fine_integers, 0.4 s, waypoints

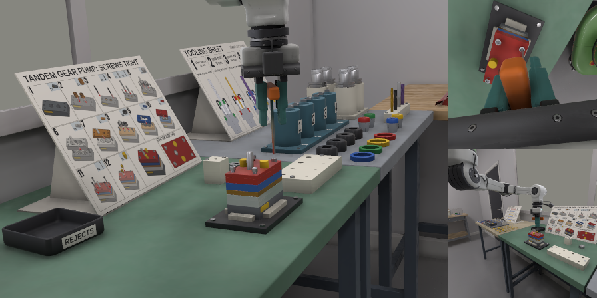R 621 -261 1005, 0 0 -100, -99 -14 0, 21. Base. Camera 612 724 1169, 10 -97 -21, -99 -8 -6
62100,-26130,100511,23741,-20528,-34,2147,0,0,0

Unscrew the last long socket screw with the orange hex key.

62139,-26151,99330,24702,-19357,-33,6,-18,0,0
